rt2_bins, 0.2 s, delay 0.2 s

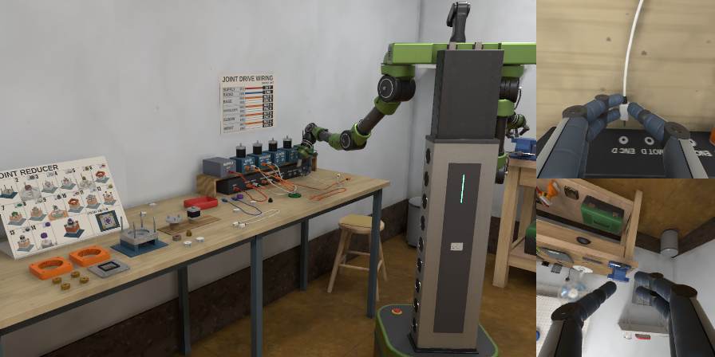R 494 -494 1092, 69 -41 -60, 33 91 -23, 24, tips 0 -21 145, 12 20 147, -12 20 146. L 561 589 855, 1 1 -100, -73 68 0, 6, tips 0 11 145, 12 -12 146, -12 -13 147. Base. Camera -1996 681 1443, 97 4 -24, 4 -100 0

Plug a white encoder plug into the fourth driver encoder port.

0 128 128 128 128 128 128 205 128 128 128 128 128 128 128 128 128 133 134 127 129 126 124 255 128 128 128 128 128 128 128 128 128 128 128 128
